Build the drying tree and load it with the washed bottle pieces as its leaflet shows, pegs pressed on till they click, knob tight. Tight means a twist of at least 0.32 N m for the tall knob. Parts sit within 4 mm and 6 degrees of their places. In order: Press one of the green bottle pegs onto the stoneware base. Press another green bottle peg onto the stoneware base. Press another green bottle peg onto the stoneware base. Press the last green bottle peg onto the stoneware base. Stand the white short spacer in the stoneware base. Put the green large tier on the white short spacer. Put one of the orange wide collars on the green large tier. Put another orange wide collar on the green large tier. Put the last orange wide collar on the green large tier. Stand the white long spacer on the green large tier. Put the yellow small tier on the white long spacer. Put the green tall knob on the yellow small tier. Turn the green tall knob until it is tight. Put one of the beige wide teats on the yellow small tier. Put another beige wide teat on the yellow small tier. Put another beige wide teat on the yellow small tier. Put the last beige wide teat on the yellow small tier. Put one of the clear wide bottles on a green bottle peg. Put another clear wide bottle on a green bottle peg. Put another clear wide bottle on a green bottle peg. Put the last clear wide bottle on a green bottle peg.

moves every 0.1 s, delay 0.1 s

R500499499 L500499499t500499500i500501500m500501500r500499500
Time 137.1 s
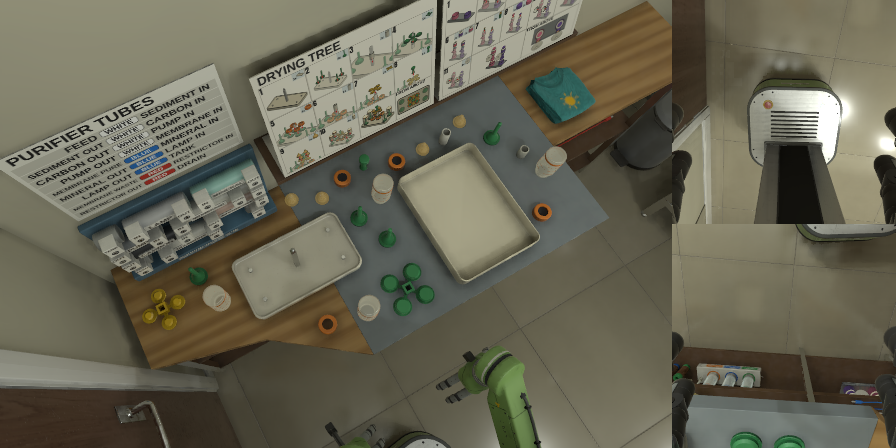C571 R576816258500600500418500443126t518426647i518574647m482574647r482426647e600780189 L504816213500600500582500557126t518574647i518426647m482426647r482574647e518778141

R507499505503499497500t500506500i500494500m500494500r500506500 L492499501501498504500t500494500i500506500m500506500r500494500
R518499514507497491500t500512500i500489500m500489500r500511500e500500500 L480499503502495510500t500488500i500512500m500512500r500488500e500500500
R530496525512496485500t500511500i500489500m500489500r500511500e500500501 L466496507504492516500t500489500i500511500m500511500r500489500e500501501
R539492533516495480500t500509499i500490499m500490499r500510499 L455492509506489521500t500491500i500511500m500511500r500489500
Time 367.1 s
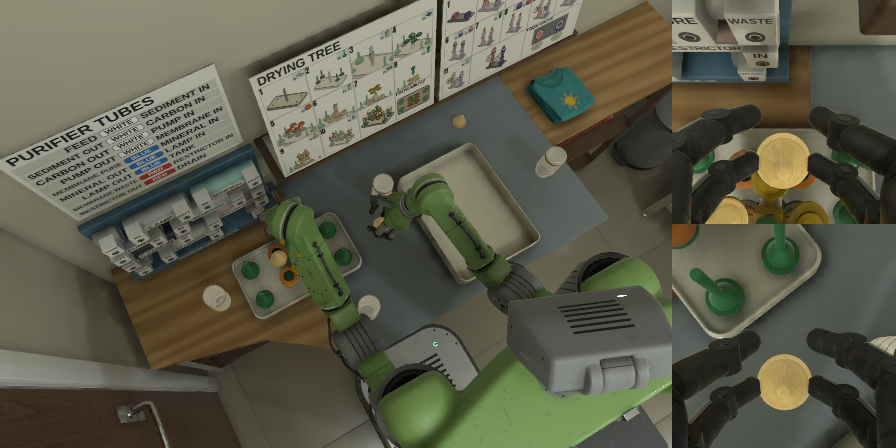C571 R521809354458591505510499600029t518478646i518523646m482524647r482476647e598783303 L458792353479589540589500546030t518523647i518477646m482476647r482524646e507777274

R437484477499478501500r500506498 L459523461493493497500r500494499
R437483482499478501500 L467523454496489498500e494511484
R440483484500478501500m500494498e469485513 L478518450499484501500e504518477
R445484486500480501500r500506499 L487512451502479503500
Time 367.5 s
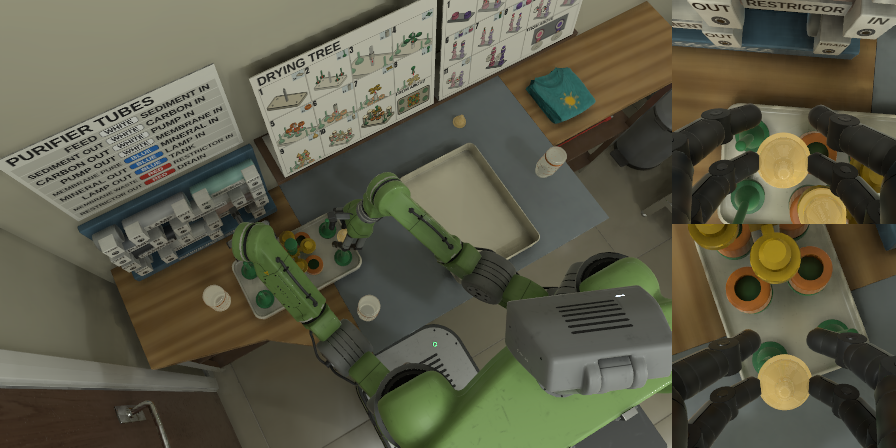C571 R492802343460591489474500597029t518478646i518523646m482524647r482477646e576773312 L439802334480593530582500557030t518523647i518477646m482476647r482524647e501780266

R455486488500483501500 L496506457503479504500
R467489491500487501500 L501503466503483504500m500507498
R481496495500493501500m500494499 L503501479502489503500r500493499
Rr500507498
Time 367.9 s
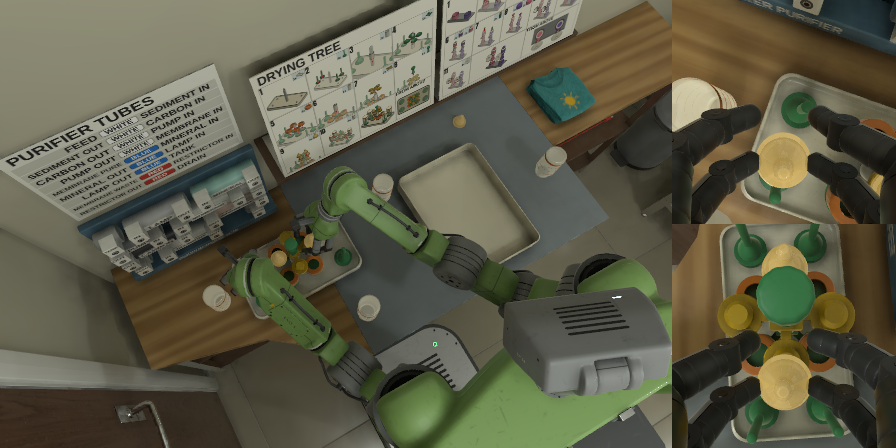C571 R476798339463591481455500589029t518478646i518523646m482523646r482476647e564765315 L436805319469591527566500575030t518523647i518477646m482476647r482524647e507785259

hold
Lr500493498
R501499499m500493498 Lm500507498
hold
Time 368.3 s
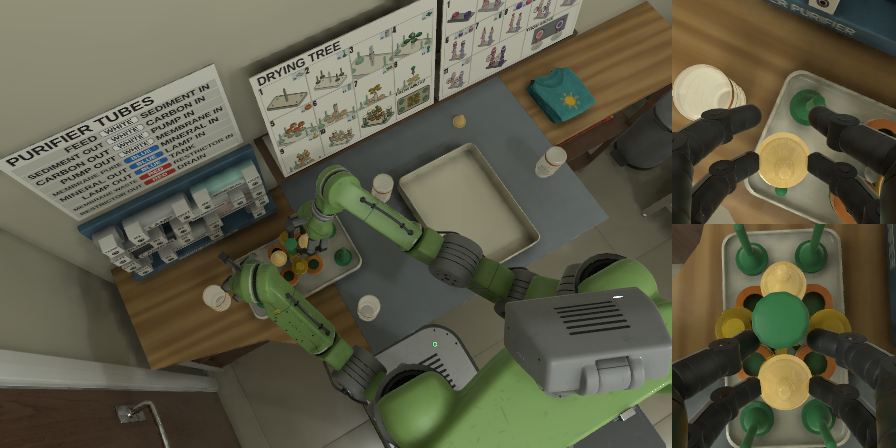C571 R474798339463591480453500588029t518478646i518523646m482524647r482477647e562764316 L436805317467591527563500578030t518523647i518477646m482477647r482524647e509785257

Rr500507498 L502499499r500493498
R503498498m500492498 L503499499
Lm500508498
hold
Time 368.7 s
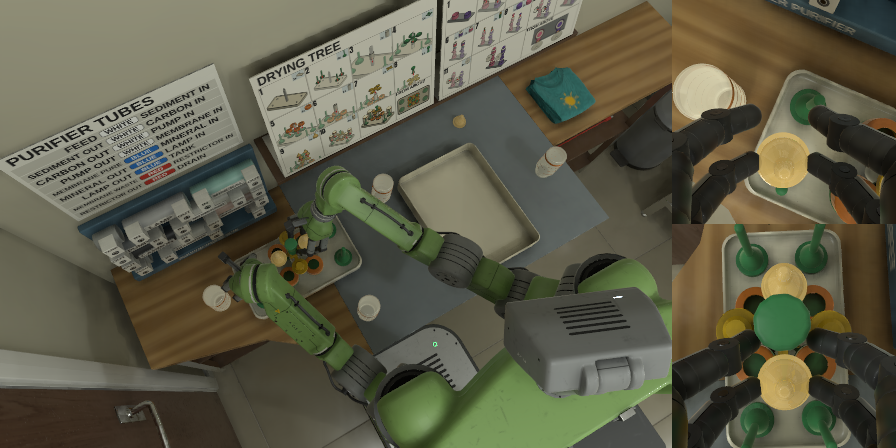C571 R474798338463591480453500589029t518478646i518523646m482524647r482477647e562764316 L436805317467591527563500578030t518523647i518477646m482477647r482523647e509785257

Lr500492498
R501500500r500508498 Lr500492497
hold
R501501499500503501500
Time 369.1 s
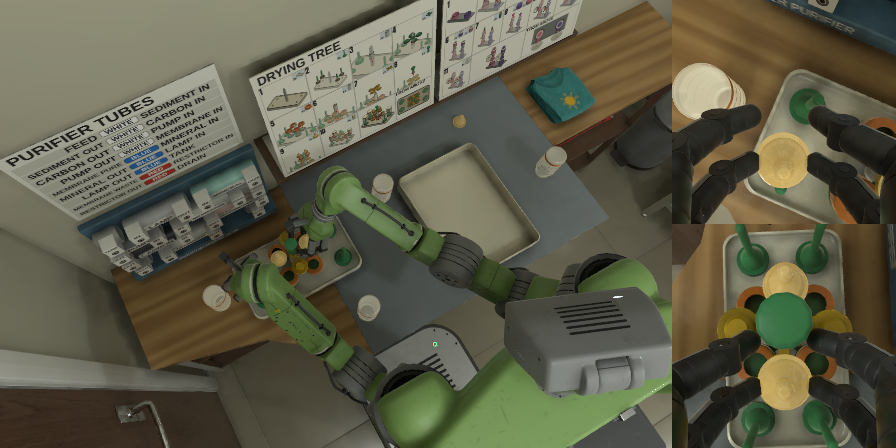C571 R474798338463591480453500589029t518478646i518523646m482524647r482477647e563764316 L437805317467591527563500578030t518523647i518477646m482477647r482523647e509785257

R502502498500506501500m500491498
R502505497500506500500
R502507498500505500500 Lm500509498
R501508499 Lr500492498
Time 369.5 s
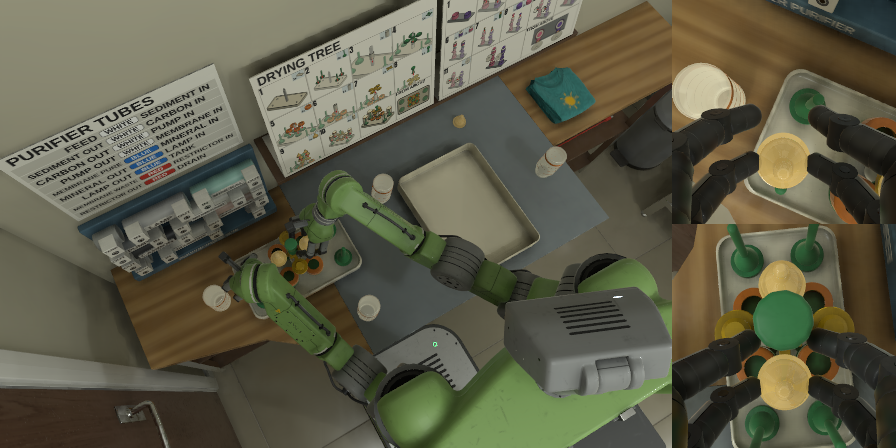C571 R474800338461591483460500591029t518478646i518523646m482523647r482477647e564766314 L437805317467591527563500578030t518523647i518477646m482477647r482523646e509785257

R502509499
R502510500
R502509500m500491498
R501506501r500509498
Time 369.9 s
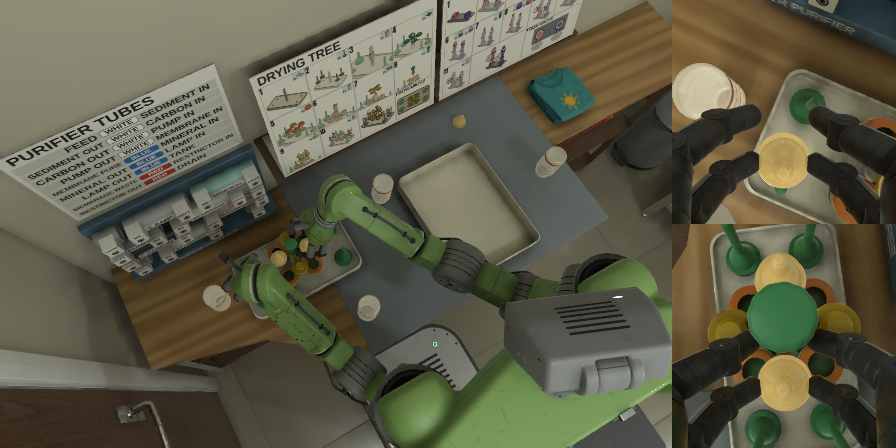C571 R474804338461590483461500592029t518478646i518523646m482523647r482477647e565769314 L437805317467591527563500578030t518523647i518477646m482477647r482523646e509785257

Lm500509497r500491498
Rr500509499
Rm500491498
hold
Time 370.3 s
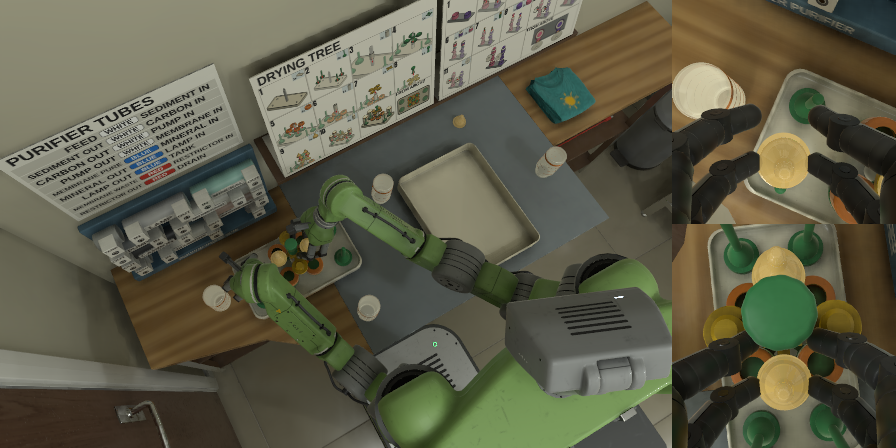C571 R474804338461590483461500592029t518478646i518523646m482523647r482476647e565769314 L437805317467591527563500578030t518523647i518477646m482477646r482524647e509785257

hold
Rt500496500i500503500m500495498r500506498
Rt500491500i500509500m500501498r500499498 Lm500509498
Rt500489500i500511500m500506499r500495498 Lr500490498
R501500500i500508500m500507499r500494499
Rm500508500r500493500 Lr500490497
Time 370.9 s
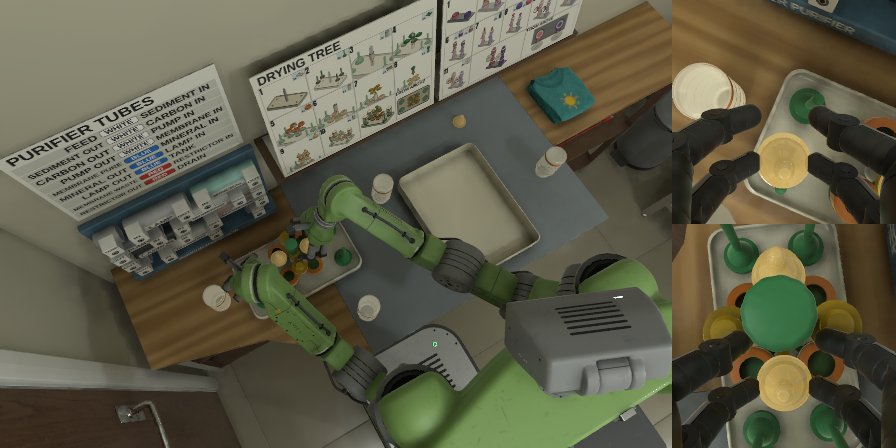C571 R474805338461590483461500592045t518469646i518530646m482525645r482475646e564769314 L437805317467591527563500578030t518523647i518477646m482477647r482523647e509785257

Rt500499500m500506501r500494501 Lm500510497r500490497
Rm500504501
hold
hold
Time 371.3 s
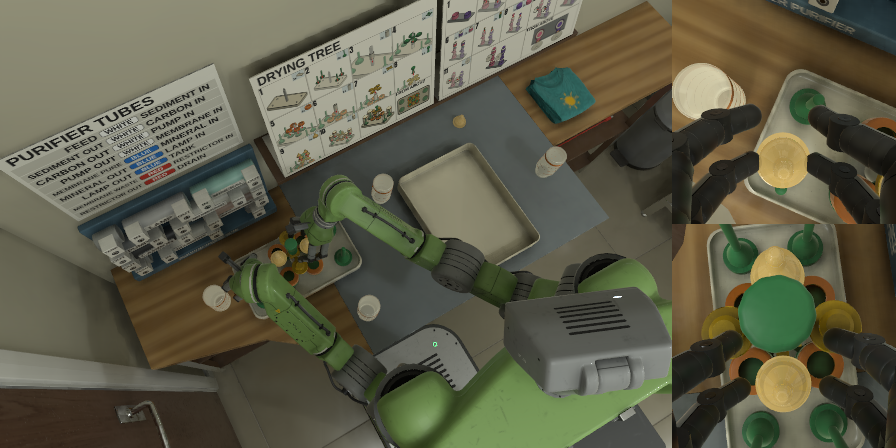C571 R474805338461590483461500592052t518466646i518534646m482533646r482467646e565769314 L437805317467591527563500578030t518523647i518477646m482477647r482523647e509785257

Rr500499500
hold
R501499500
R502499501 Lr500490497
hold
Lm500511497
hold
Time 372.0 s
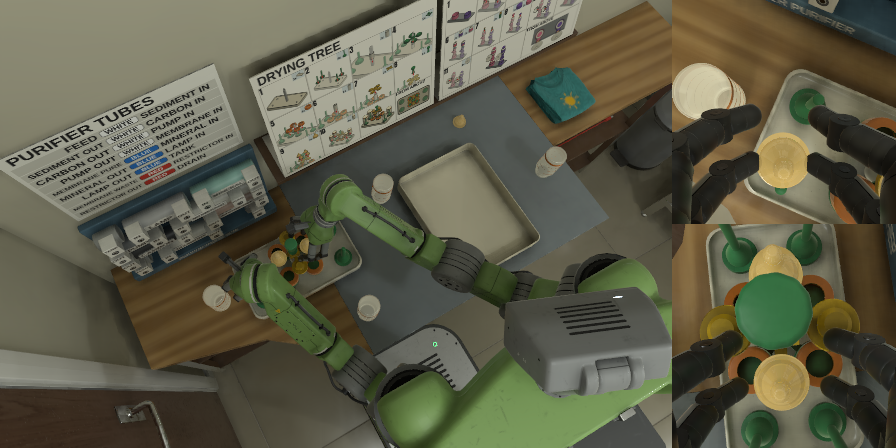C571 R474805339461590483461500592052t518466646i518534646m482534646r482466646e565769314 L437805317467591527563500578030t518523647i518477646m482477647r482523647e509785257

hold
R501491499 L502493499
R500479499 L502484499
R499464498 L503474502500501500500
R500453498 L505468505500502500500
R505452501500501500500 L509466511500505500500e491483511
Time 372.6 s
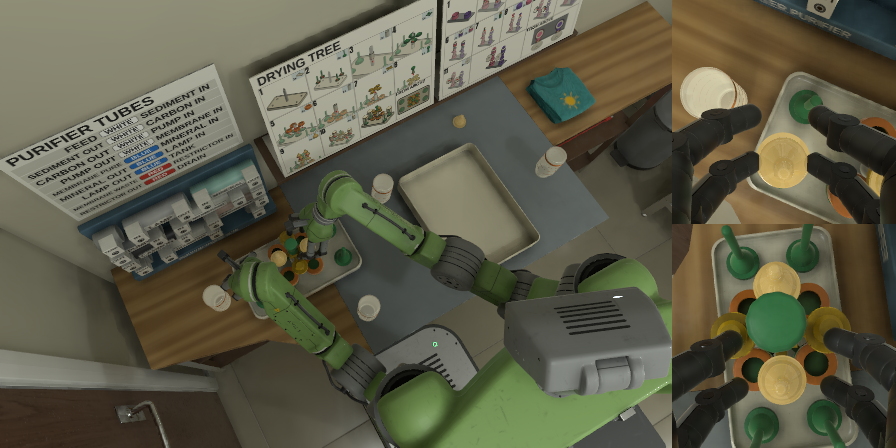C571 R473797338460590483461500592052t518466646i518534646m482534646r482466646e563765315 L437800318467591527563500577030t518523647i518477646m482477647r482523647e508782258

R512464505500503500500e502484503 L515467518500507500500e492486515
R524483510499506501500 L520472524500509500500m500511496r500490496e494489516
R537502515499510502500 L525479527500510500500e499489515
R549514520499513503500 L528484530500511500500e501489513
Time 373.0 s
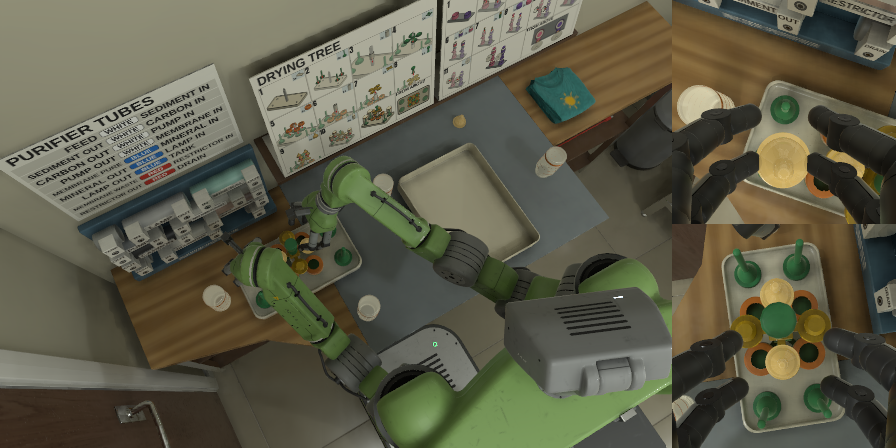C571 R477783340459590485465500594052t518466646i518534646m482534646r482466646e565758315 L442787324469591529570500571030t518523647i518477646m482477647r482523647e505776263

R557519523499515504500 L529486532500512500500m500511497r500489497e501489514
R559519524499516504500e528518496 L527487532501512500500e500491517
R559518525499517504500e523510496 L525489530501512500500e500492516
R558518526499517504500e524508494 L521492526500510500500e500494514
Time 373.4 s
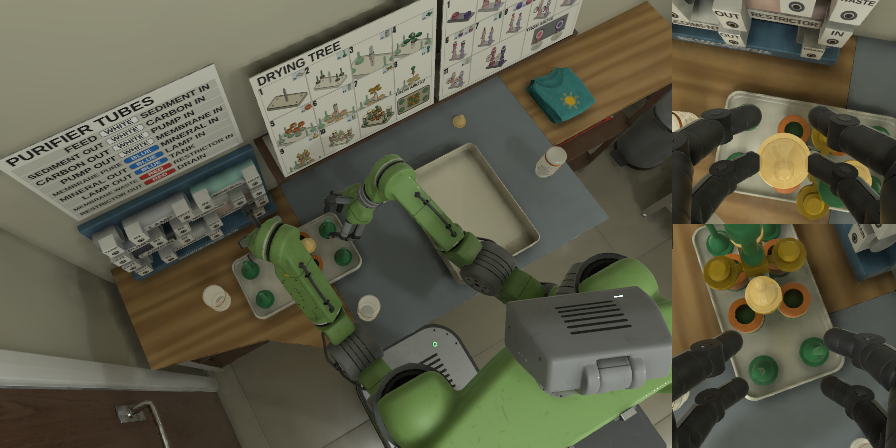C571 R499789350452587493485500599052t518466646i518534646m482534646r482466646e583770312 L453781337474591534581501559030t518523647i518477646m482477646r482523646e506772269

R558520528500517505500 L517496521500509500500
R556522531501517505500 L513503514501506500500
R553522533501516504500 L509511507501504500500
R549521536501516503500 L505520503r500488498
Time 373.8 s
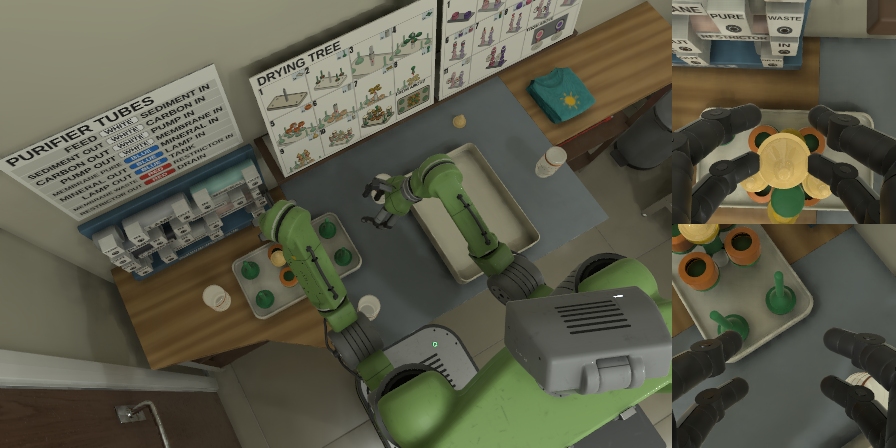C571 R524798363445584506512500599052t518466646i518534646m482534646r482466646e603779305 L461780347479591537588501548030t518523647i518477646m482477646r482523646e507772273

R548522539501515503500 L501527501
R547521542501515503500 L500530500
R545519545502515503500 L500530499r500488497
R543518547502514503500 L500524499
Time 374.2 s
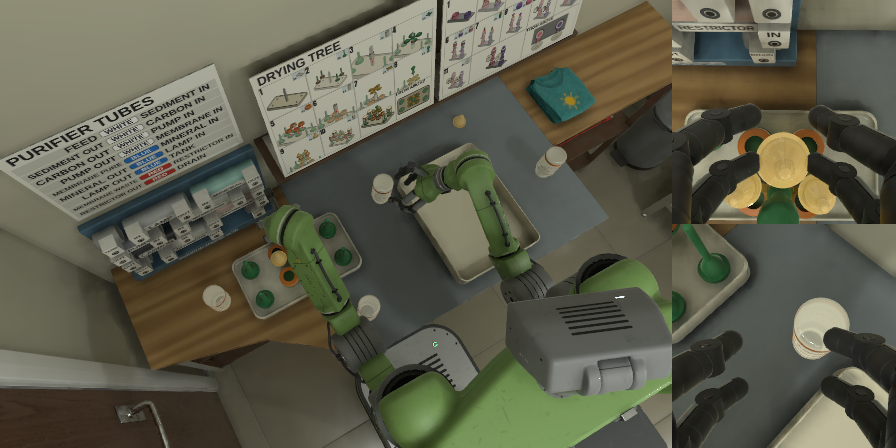C571 R541805378444581517530501595052t518466646i518534646m482534646r482466646e608783303 L461790348480591537588501547030t518523647i518477646m482477646r482523647e508777272

R542518548502514502500 L501518499
R539517550502513502500 L501510499
R536517552503513502500 L501505499m500512498r500488496
R534515553503513502500
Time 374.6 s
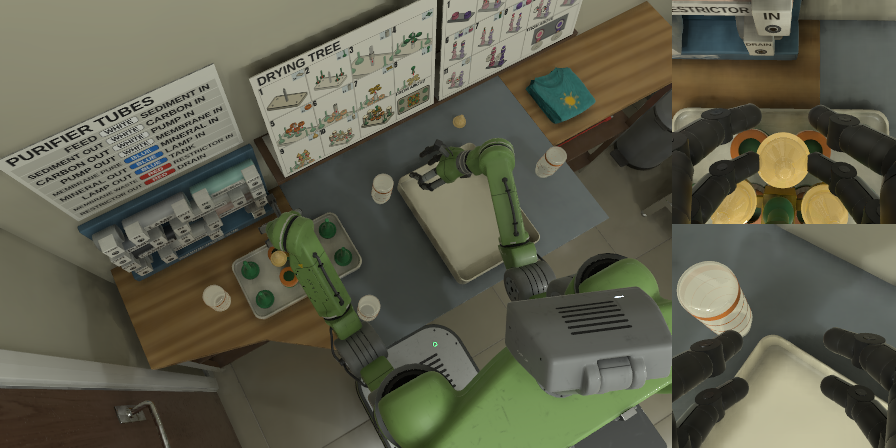C571 R558813398445579529547501588052t518466646i518534646m482534646r482466646e610786309 L461798348480591537588500547030t518523647i518477646m482477646r482523647e509782270

R534513552503513502500
R534512551503513502500
R533512552503513502500 Lm500513496
R532512553503513502500
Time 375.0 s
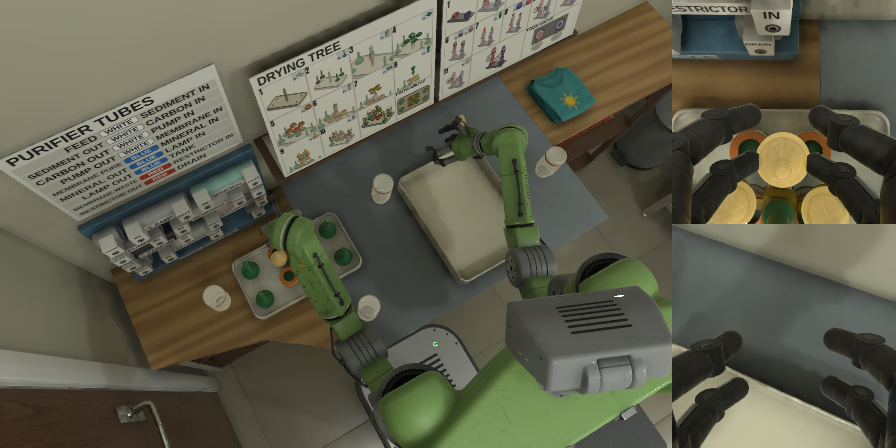C571 R572819420448576540562501579052t518466646i518534646m482534646r482466646e612786320 L461798348480590537588501547030t518523647i518477646m482477648r482523647e510782270

R532512553503513502500
R532513551504513502500
R531513547504512501500
R526511538503510501500 Lm500513495
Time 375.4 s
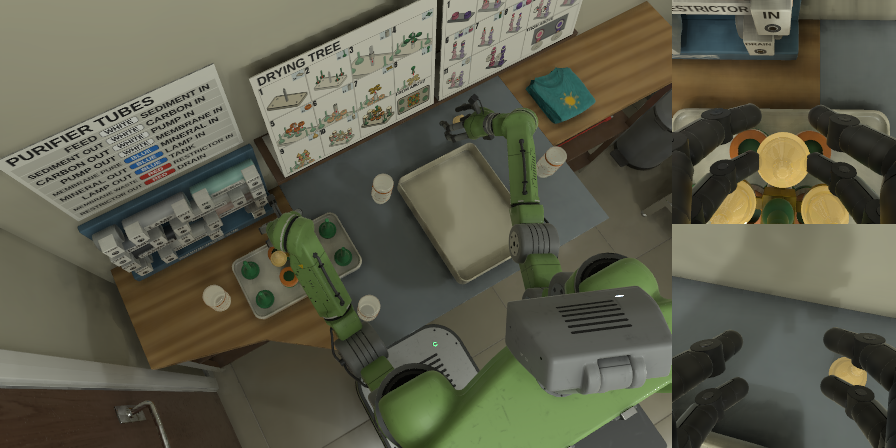C571 R585824442453573550574501567052t518466646i518534646m482534646r482466646e615784333 L461798348480590537588501547030t518523647i518477646m482477647r482523647e510782270

R519507528503508500500
R511504516502505500500 Lr500488496
hold
R501499500
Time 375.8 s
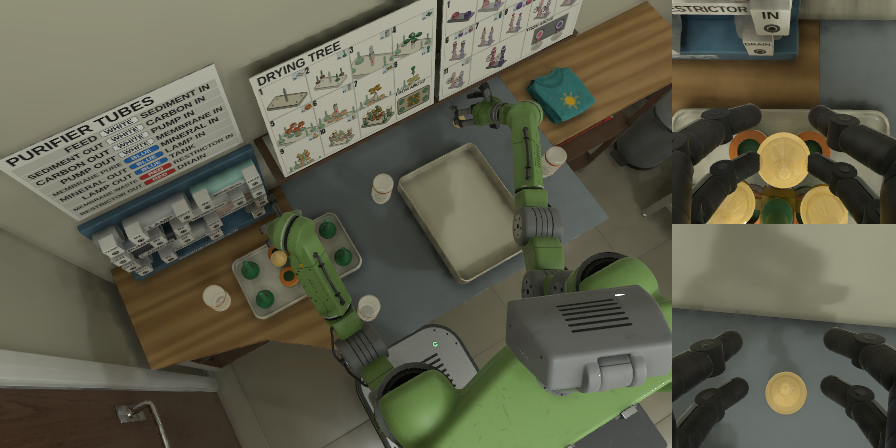C571 R594828455458571557581500559052t518466646i518534646m482534646r482466646e617782342 L461798348479591537588501547030t518523647i518477646m482477647r482523647e510782270

hold
hold
R499499499
hold
R498499499 L499500499
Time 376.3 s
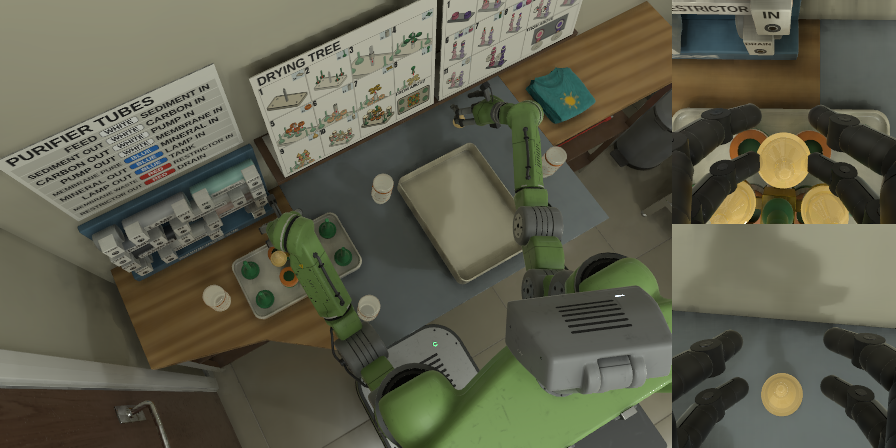C571 R594828455459571557581500558052t518466646i518534646m482534646r482466646e617782342 L461798348480591537588501547030t518523647i518477646m482477646r482523647e510782270

R497498498 Lm500512496
R498498498
hold
hold
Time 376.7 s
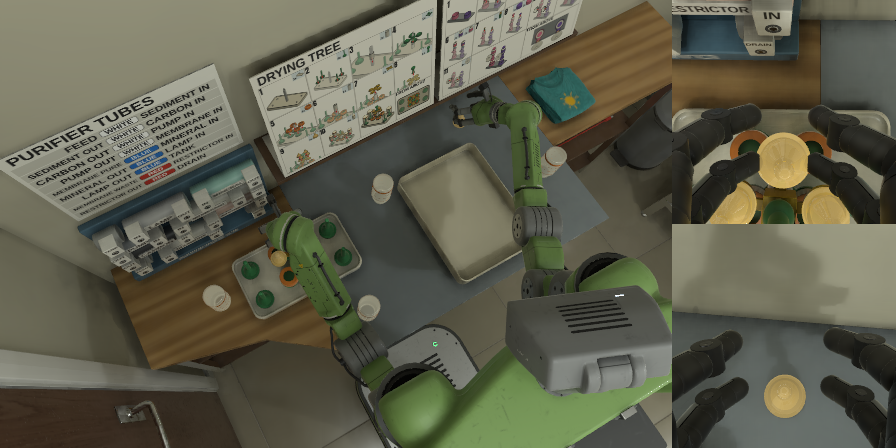C571 R594828455459571557581500558052t518466646i518534646m482534646r482466646e617782342 L461798348480591537588501547030t518523647i518477646m482477646r482523647e509782270

R501508499 L500504498
R501517500 L499509497
R501524499 L499511496r500487495
R500525499 L499510497
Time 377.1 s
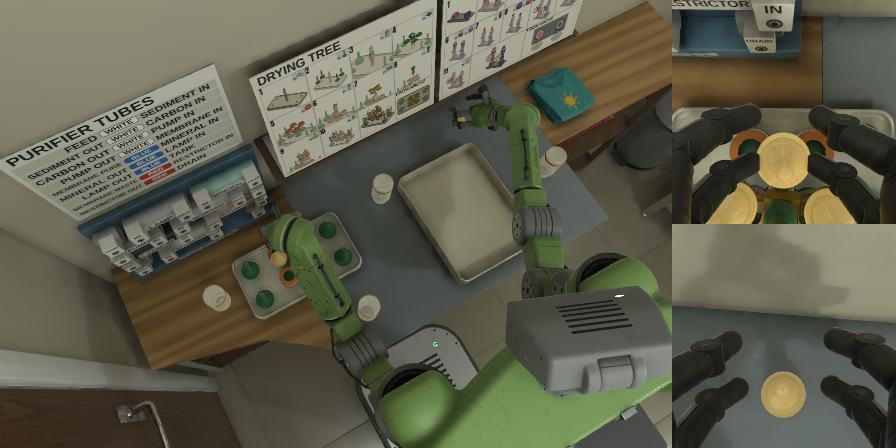C571 R594833456459571557581500558052t518466646i518534646m482534646r482466646e617783342 L461801348480591537588501547030t518523647i518477646m482477646r482523647e510783269

R499523499 L500510498
R499516499 L500509499
R500508499 L500506498
R500503498 L499505497r500488497
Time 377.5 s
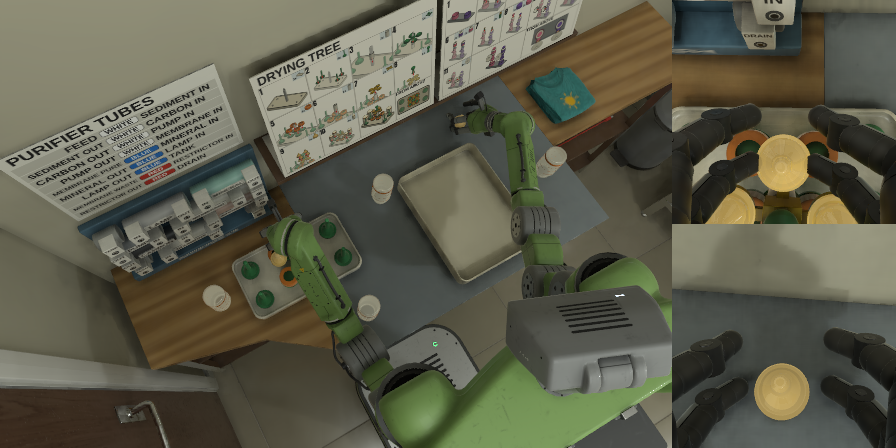C571 R594841456459571557581500558052t518466646i518534646m482534646r482466646e617785343 L461804348479590538588500547030t518523647i518477646m482477646r482523645e510785268

L498504497
Lr500487498
hold
hold
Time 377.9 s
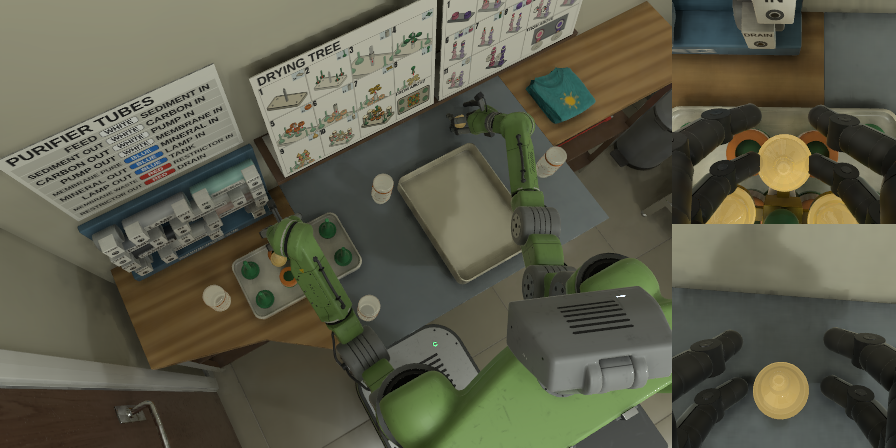C571 R594841456459571558581500558052t518466646i518534646m482533646r482466646e617785343 L461804347480590538588500547030t518523647i518477646m482478646r482524646e510785268

L499501499500500500500m500511497
Rm500500501r500500501 L499501499t500501500m500510498r500486497
Rt500506500i500494500m500494500r500506500 Lt500506500i500493501m500503499r500492498
Rt500511500i500489500m500489500r500511500 Lt500511500i500489500m500497499r500498498
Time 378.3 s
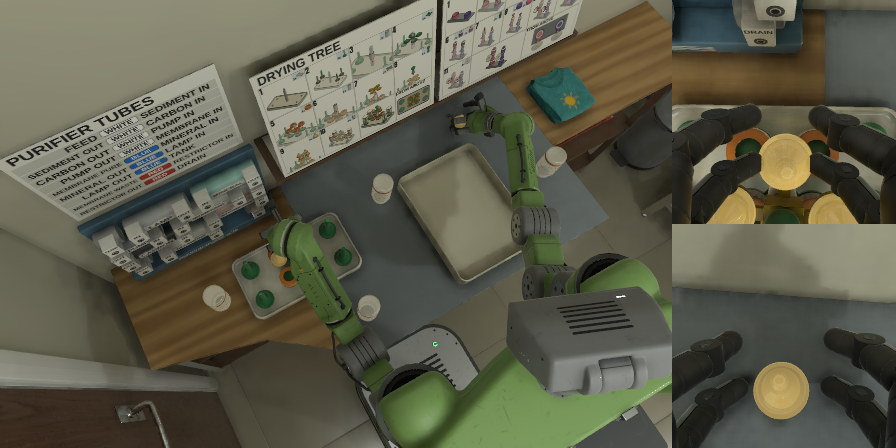C571 R594841455459571558581500558049t518467646i518533646m482533647r482467647e617785343 L461805347480591537588500547033t518525647i518476646m482478646r482525647e510785268

R500501498t500505499i500493499m500492499r500508499 Li500490500m500494499r500500498
R500501497t500514496i500479494m500478494r500523494 Lm500493500r500501499
Rt500524491i500466485m500465485r500536485 Lm500492501r500502500
Rt500527488i500463481m500461480r500540480 Lm500493501r500503500
